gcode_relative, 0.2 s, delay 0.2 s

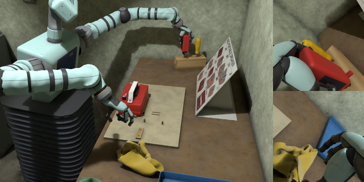R 530 -317 172, 0 0 -100, 100 -3 0, 42, tips 13 2 98, 13 76 99, 6 36 62. L 632 572 174, 0 0 -100, -90 -43 0, 40, tips 13 -11 105, 20 -63 105, 6 -64 105. Base. Camera 834 -1054 769, -27 82 -50, 95 30 -1

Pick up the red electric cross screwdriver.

T1 G91 G1 X0.2 Y0.4 Z0.0 A0.0 B0.0 C0.0 S41.7
T2 G91 G1 X-0.2 Y0.1 Z11.7 A0.0 B0.0 C0.0 S22.2
T2 M100 (thumb) 0.0 -0.6 -0.2
T2 M100 (index) 0.2 2.2 -0.2
T2 M100 (middle) 0.9 2.8 -0.3
